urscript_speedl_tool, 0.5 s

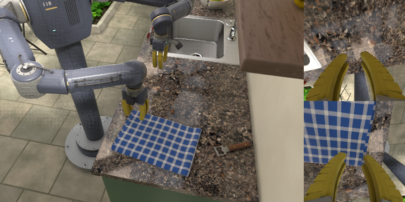R -70 789 658, -1 100 0, -93 -1 37, 46. L 40 736 948, 0 100 1, -35 1 -94, 36. Camera 837, 0 73 68, 100 0 0

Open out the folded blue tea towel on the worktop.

speedl(in_tool([0.000, -0.002, 0.007, 0.01, -0.01, 0.02]), a=5) # right
rq_move(150) # right
speedl(in_tool([0.002, 0.008, 0.001, 0.00, 0.01, 0.03]), a=5) # left
rq_move(173) # left
